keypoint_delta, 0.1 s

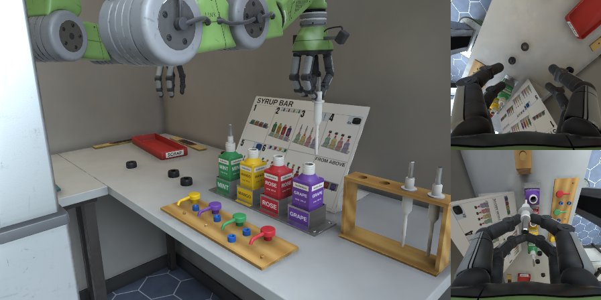R 200 101 850, 1 100 0, -77 1 -63, 9, tips 19 -12 145, 18 12 145, -18 5 142, -18 -5 142. L -182 124 1199, 0 100 0, 25 0 97, 74, tips 18 45 146, 18 -45 146, -18 -45 146, -18 44 147. Base. Camera 1220, -1 27 96, 100 3 0

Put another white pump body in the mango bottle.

R457496537488499499506499505t500525486i500464478m500472481r500527482 L500500500501500504499500495t500500500i500500500m500500500r500500500 B500500500
